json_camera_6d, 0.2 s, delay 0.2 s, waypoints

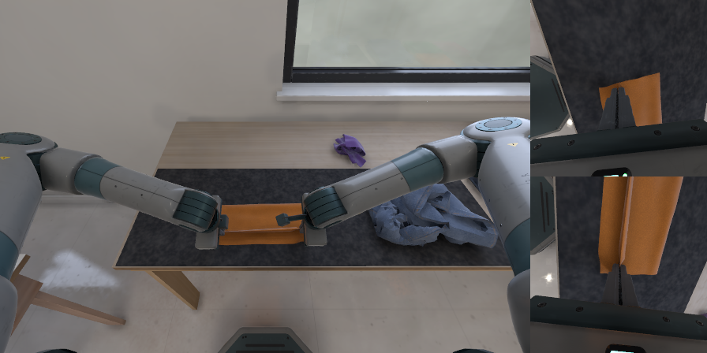R 122 165 693, -1 39 92, -1 -92 39, 2. L -140 171 685, 0 39 92, 0 -92 39, 2. Base. Head 0 49. Camera 658, 0 -66 -75
{"right": {"position": [0.122, 0.165, 0.693], "rotation": [-1.000, 0.003, -0.007, -0.005, -0.920, 0.392], "gripper": 0.002}, "left": {"position": [-0.140, 0.171, 0.685], "rotation": [-1.000, 0.004, -0.001, -0.004, -0.920, 0.392], "gripper": 0.002}, "base": [0.000, 0.000, 0.000], "head": [0.000, 0.851]}

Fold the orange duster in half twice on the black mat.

{"right": {"position": [0.123, 0.167, 0.692], "rotation": [-1.000, 0.008, 0.000, -0.007, -0.886, 0.464], "gripper": 0.028}, "left": {"position": [-0.141, 0.173, 0.684], "rotation": [-1.000, 0.004, -0.001, -0.004, -0.886, 0.464], "gripper": 0.028}, "base": [0.000, 0.000, 0.000], "head": [-0.001, 0.851]}
